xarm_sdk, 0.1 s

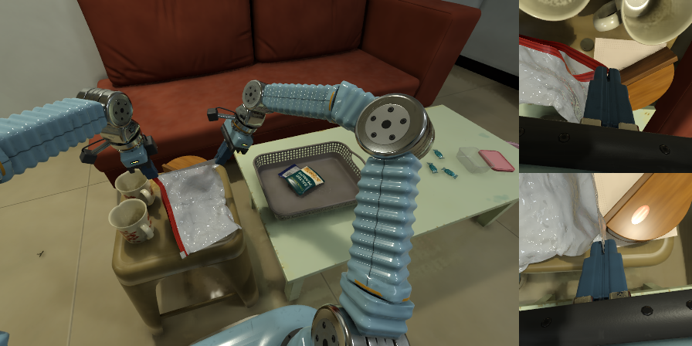R 587 -125 580, 13 53 -84, 99 0 16, 2. L 586 64 596, 16 -10 -98, 99 -1 16, 1. Camera 49 -31 1061, 65 -26 -71, -37 -93 0
right.set_servo_cartesian([587.5, -125.4, 579.7, 169.5, -31.3, 95.6])
right.set_gripper_position(14)
left.set_servo_cartesian([586.1, 64.4, 595.6, 170.8, 5.4, 88.5])
left.set_gripper_position(13)

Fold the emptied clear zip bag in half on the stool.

right.set_servo_cartesian([609.9, -125.8, 568.9, 170.1, -31.5, 95.3])
right.set_gripper_position(5)
left.set_servo_cartesian([607.6, 64.4, 585.0, 171.5, 5.7, 88.6])
left.set_gripper_position(0)
